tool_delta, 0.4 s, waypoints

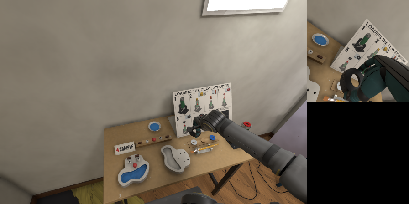R 210 555 437, -1 100 0, 7 0 100, 34, tips 12 7 104, 12 70 105, 5 38 53. Base. Camera 759, 0 64 76, 100 0 0

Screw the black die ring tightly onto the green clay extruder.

R501500500500500500485t502517499i501483498m500500500 B496472500
